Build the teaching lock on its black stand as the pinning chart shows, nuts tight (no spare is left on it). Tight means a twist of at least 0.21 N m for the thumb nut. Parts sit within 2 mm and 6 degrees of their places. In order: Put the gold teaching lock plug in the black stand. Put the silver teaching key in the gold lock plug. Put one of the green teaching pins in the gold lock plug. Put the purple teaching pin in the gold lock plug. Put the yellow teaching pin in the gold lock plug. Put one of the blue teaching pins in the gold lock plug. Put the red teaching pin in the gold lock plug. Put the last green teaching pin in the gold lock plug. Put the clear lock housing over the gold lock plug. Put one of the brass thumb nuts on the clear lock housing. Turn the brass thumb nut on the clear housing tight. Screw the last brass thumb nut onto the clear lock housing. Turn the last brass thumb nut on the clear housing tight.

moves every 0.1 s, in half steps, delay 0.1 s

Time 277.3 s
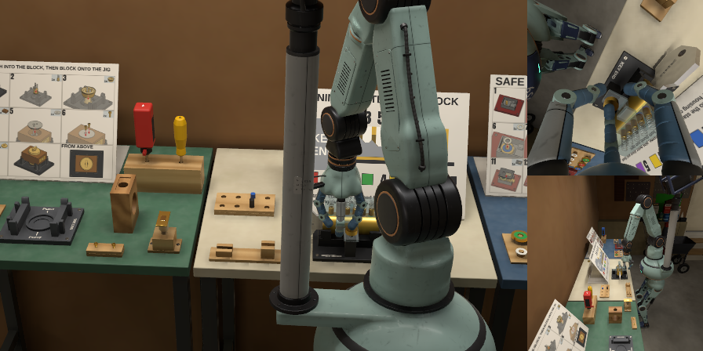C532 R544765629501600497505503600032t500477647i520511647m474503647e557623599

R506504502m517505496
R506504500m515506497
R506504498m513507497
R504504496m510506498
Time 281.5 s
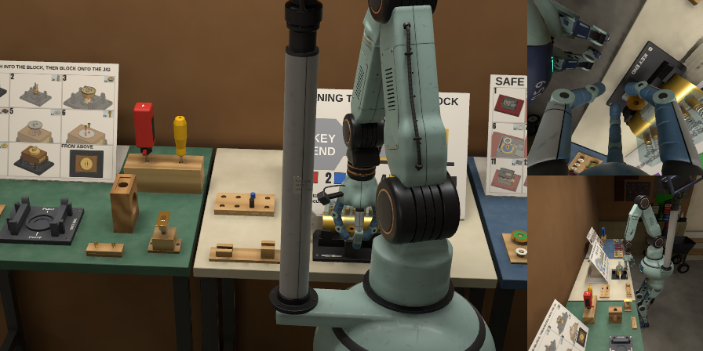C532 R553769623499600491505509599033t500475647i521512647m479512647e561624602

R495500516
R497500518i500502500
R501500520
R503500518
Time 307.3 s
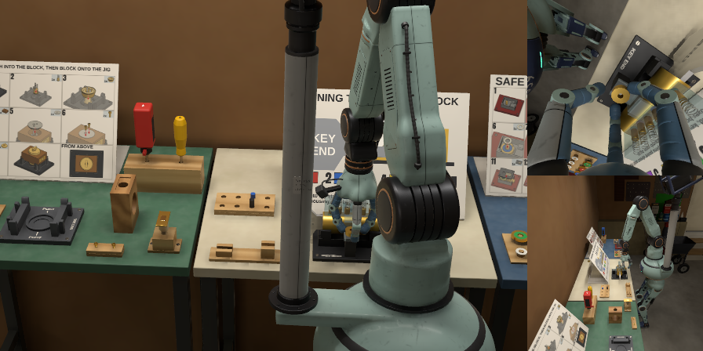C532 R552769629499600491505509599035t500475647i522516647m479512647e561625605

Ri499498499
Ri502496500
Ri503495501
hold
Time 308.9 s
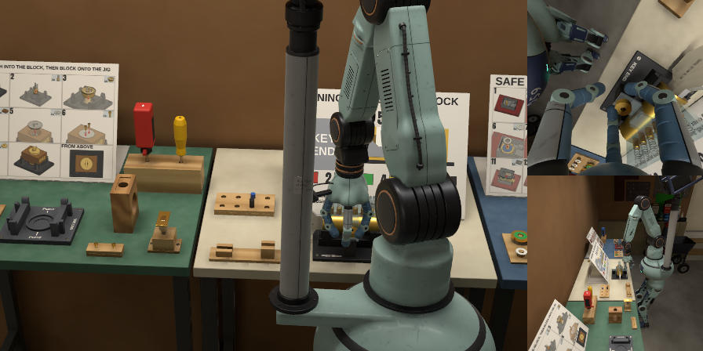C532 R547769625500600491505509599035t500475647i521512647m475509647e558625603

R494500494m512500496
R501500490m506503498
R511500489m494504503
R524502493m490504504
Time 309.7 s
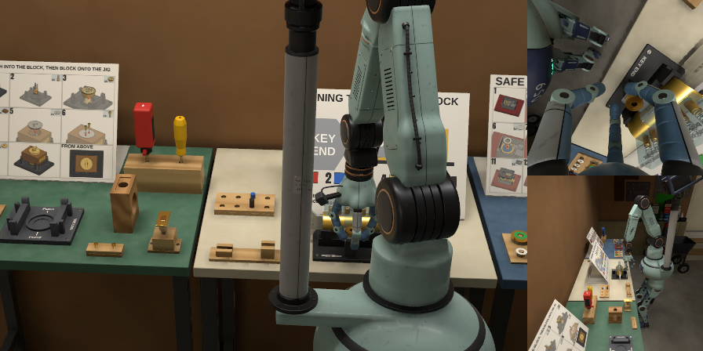C532 R552769623499600491505509599033t500475647i521512647m480512646e561624602

R505500514
R499500512
R497500510i499504499
R495500512
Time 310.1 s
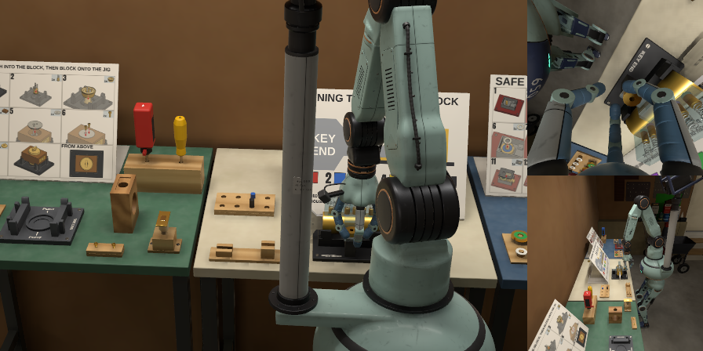C532 R553769625499600490505510599033t500475647i522508647m479512646e562624603

R497500514
R499500514i499506500
R501500514i498506500
R501500512i496506500
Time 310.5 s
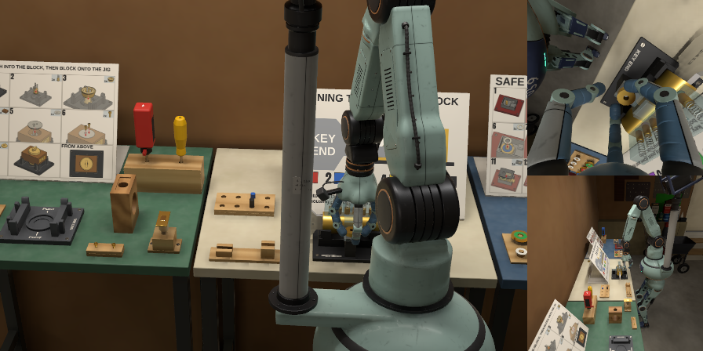C532 R553769627500600490505510599035t500475647i525509646m479512646e561625604

R503500510i495506500
R502500508i493506500
R494500506i492506499
R484500503i491504499
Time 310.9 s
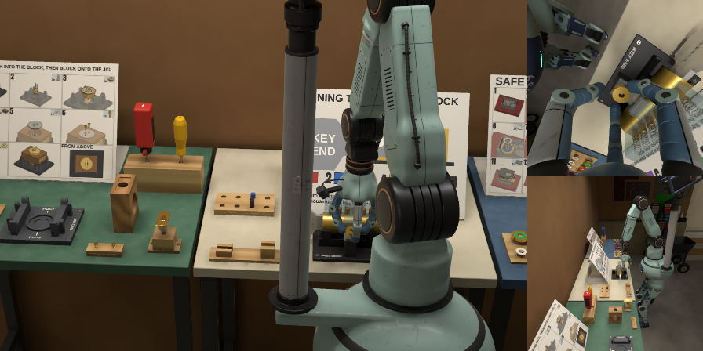C532 R553769629499600491505509599036t500475647i525514647m479512646e561625605

R478502499i493501499
R478502497i499497500
R484500495i503496500m501500500
R490500495i504496500m505499499
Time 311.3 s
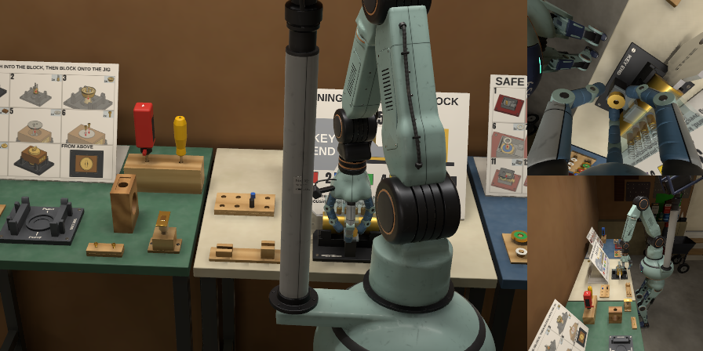C532 R549769629500600491505509599037t500475647i518516646m473514648e559625605

R493502490m508498498
R495502488m510497497
R495502486m512495497
R493502486m514494496
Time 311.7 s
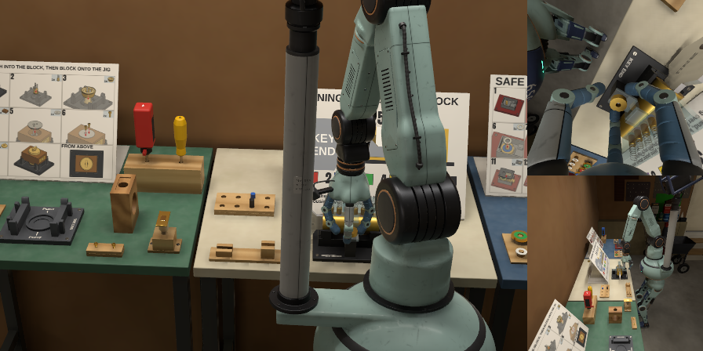C532 R548769627500600491505509599040t500475647i521513646m470517648e559625604

R491502488m516493496
R491502490m518493495
R490500493m519495495
R488500495m517497495
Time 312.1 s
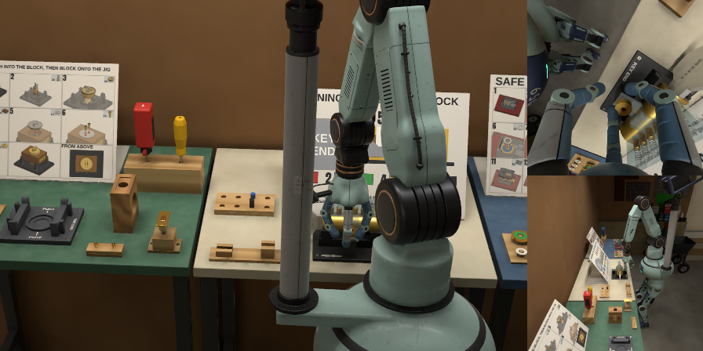C532 R547769625500600491505509599035t500475647i521513646m475510647e558625603

R492500494m513500496
R499500490m508503498
R511500489m502504500
R524500493m494504502
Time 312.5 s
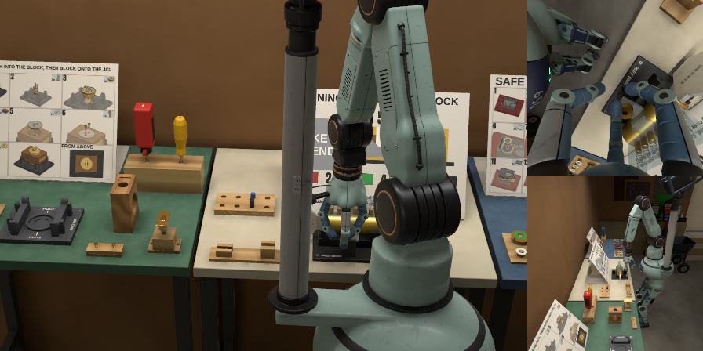C532 R546769623500600491505509599026t500475647i521513646m490509643e557624603

R530500498m490503503
R532500500m490502503
R524500505
R515500511
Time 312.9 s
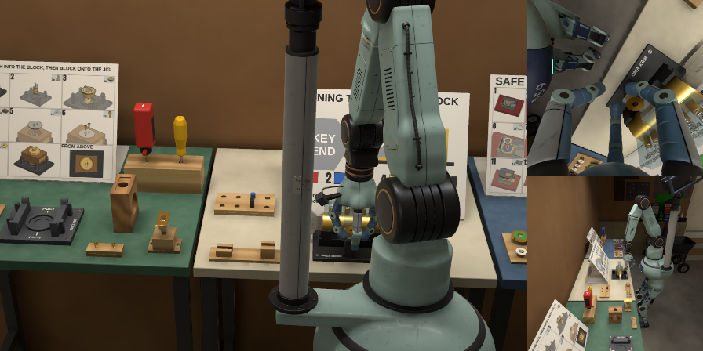C532 R553769622499600491505509599032t500475647i521513646m481512646e561624602

R505500514
R499500512
R495500512
R495500512
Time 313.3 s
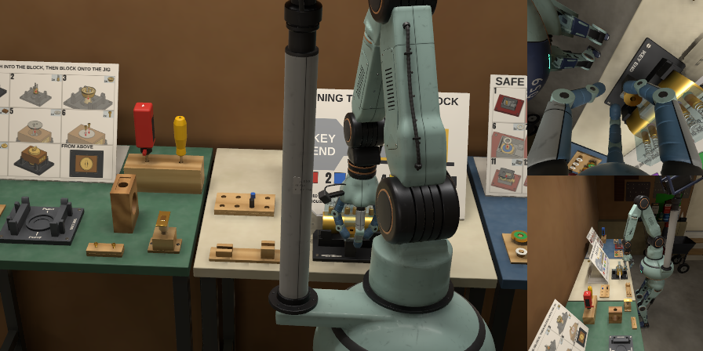C532 R553769625499600491505509599033t500475647i523509646m479512646e562624603

R497500512i499505501
R497500514
R499500514i498506501
R501500514i497507501
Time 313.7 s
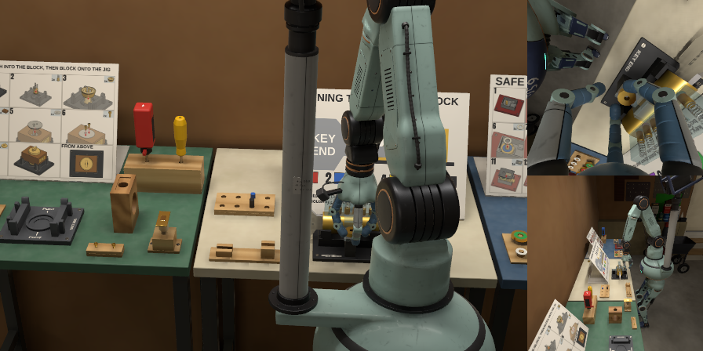C532 R552769627500600491505510599034t500475647i524508647m479512646e561625604

R503500512
R502500508i494507500
R494500506i493506499
R484502505i492505498
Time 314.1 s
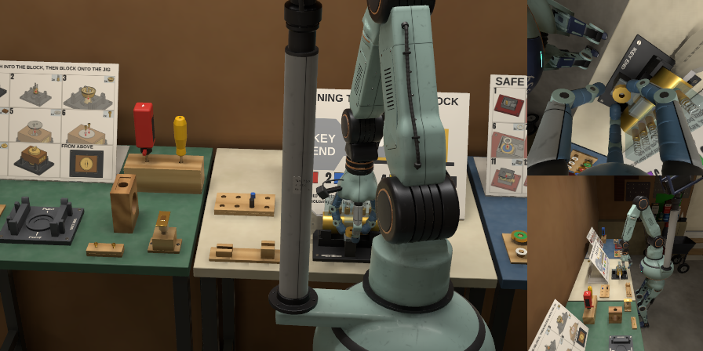C532 R553769629499600491505509599036t500475647i525514648m479512646e561625605

R484502501
Ri499497499
Ri502495500
R500500500i503496500m501500500
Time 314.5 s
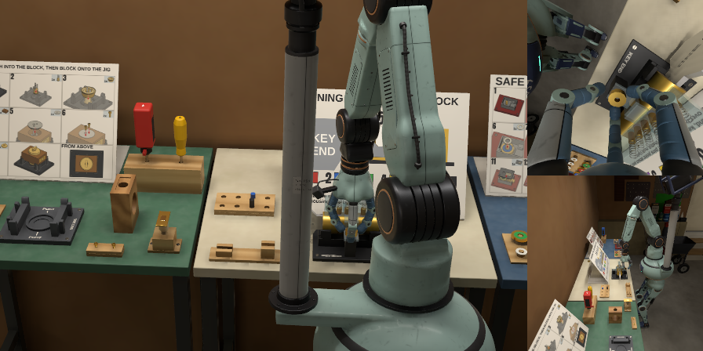C532 R550769629500600491505509599034t500475647i519516646m478513646e560625605

Ri502498500
R492500498i501499500
R484500497
R486500495m502499500
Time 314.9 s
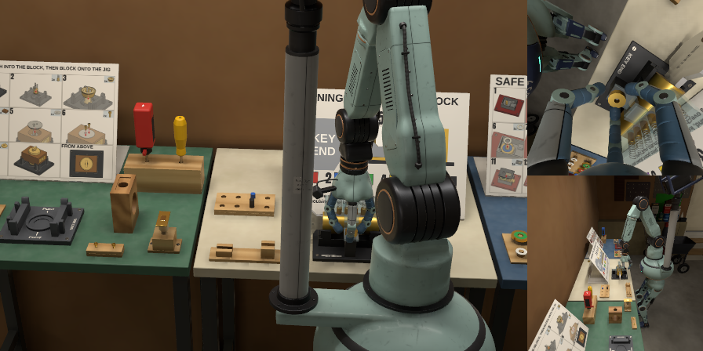C532 R549769629500600491505509599036t500475647i521513646m475514647e560625605

R492502494m506498499
R496502492m509496498
R495502488m511495498
R495502486m512494497
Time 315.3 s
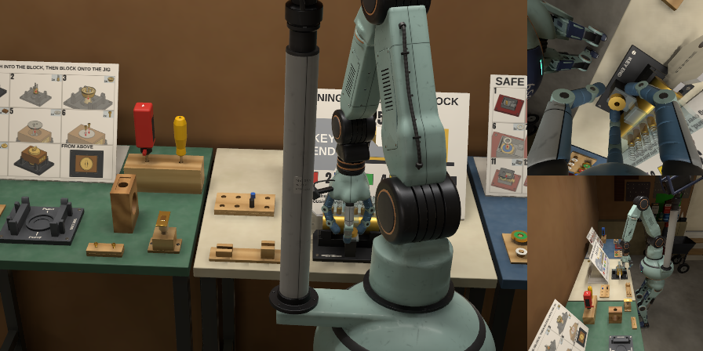C532 R548769628500600491505509599039t500475647i521512646m471516648e559625605

R493502488m514493496
R491502488m516493496
R489500491m518494495
R488500493m518496495
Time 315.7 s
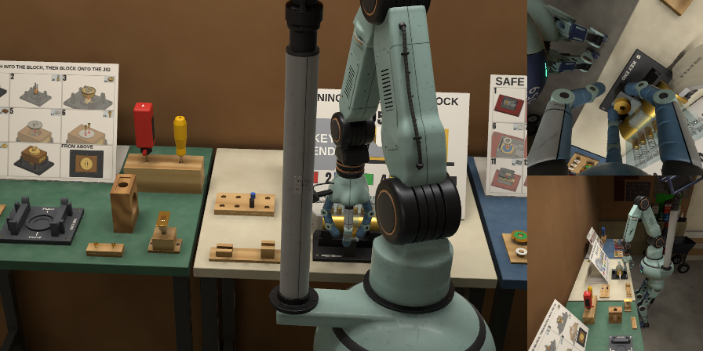C532 R547769625500600491505509599037t500475647i521512646m473511648e558625604

R488500497m516498495
R492500494
R499500490m508503498
R512500491m503506500
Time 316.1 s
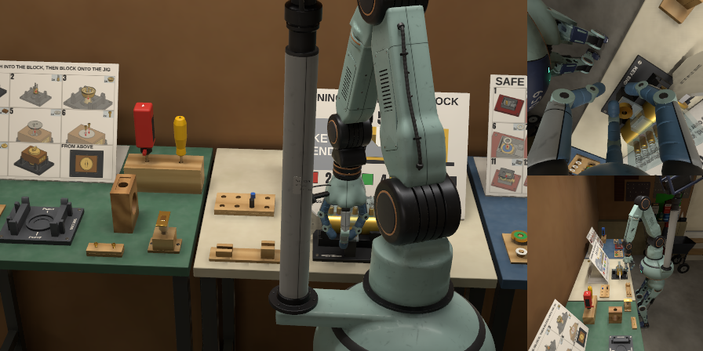C532 R546769623500600491505509599026t500475647i521512646m488506643e557625603

R524500495m494505502
R530500498m490503503
R530500502m490502503
R524500507
